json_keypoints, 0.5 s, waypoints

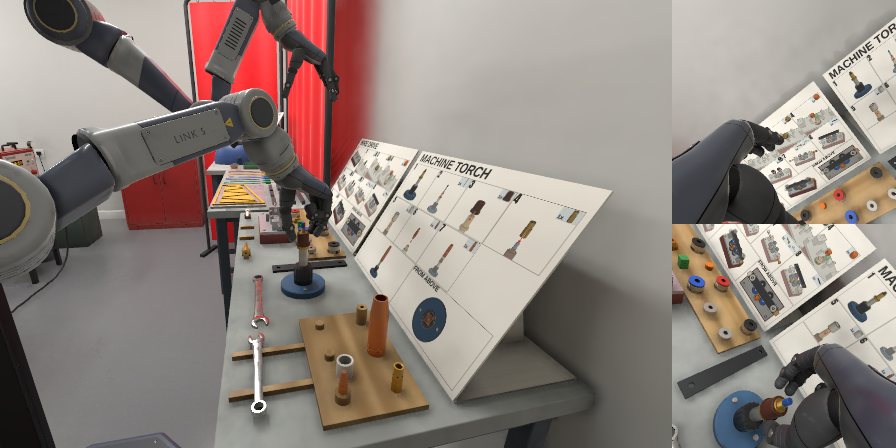R 511 -36 122, 0 0 -100, 87 49 0, 35, tips 15 22 124, 23 71 125, 6 72 126, -10 40 66, -21 39 59. L 559 206 381, 0 0 -100, -100 0 0, 96, tips 15 12 123, 21 -106 124, 4 -106 125, -13 -107 122, -28 -104 102. Base. Camera 432 -605 328, 23 92 -32, 97 -23 4
{"right": {"points": [511.1, -36.3, 241.7, 487.1, -49.6, 121.7, 535.4, -22.7, 121.8], "thumb": [15.5, 21.6, 124.3], "index": [23.4, 71.5, 125.0], "middle": [6.2, 72.1, 125.6], "ring": [-9.9, 40.0, 65.9], "little": [-21.2, 39.4, 59.4]}, "left": {"points": [559.7, 205.9, 501.5, 501.5, 205.9, 381.6, 617.5, 205.9, 381.4], "thumb": [15.0, 12.0, 123.1], "index": [21.1, -105.7, 124.2], "middle": [4.0, -106.2, 125.3], "ring": [-12.6, -106.9, 121.5], "little": [-28.2, -104.4, 102.2]}, "base": [0.0, 0.0, 0.000]}

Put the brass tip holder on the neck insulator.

{"right": {"points": [513.9, -45.0, 297.3, 489.8, -57.6, 177.2, 538.6, -31.9, 177.4], "thumb": [15.6, 21.5, 124.3], "index": [23.4, 71.5, 124.9], "middle": [6.1, 72.1, 125.6], "ring": [-9.9, 39.9, 65.8], "little": [-21.3, 38.7, 60.0]}, "left": {"points": [559.6, 205.9, 501.4, 501.5, 206.0, 381.5, 617.5, 206.0, 381.4]}, "base": [-0.2, -0.1, 0.000]}
